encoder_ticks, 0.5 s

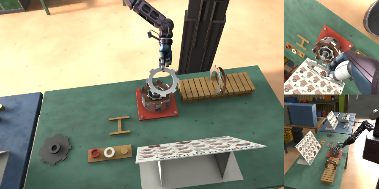R joints 86 59 -125 126 4 -56 -80, 503 -199 197, 99 14 -6, -5 -2 -100, 0, tips 12 34 105, 19 45 106, 5 45 104, -9 35 47, -18 35 43. Torso joints 802. Base. Camera 1153 -117 912, -56 -17 -81, -20 98 -6
3026,2718,624,3481,2094,1415,1134,0,12,34,105,19,45,106,5,45,104,-9,35,47,-18,35,43,802,0,0,2048

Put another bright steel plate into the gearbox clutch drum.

2784,2782,723,3284,1559,1619,1376,0,15,55,95,17,33,101,4,37,100,-9,35,48,-18,35,42,802,0,0,2048
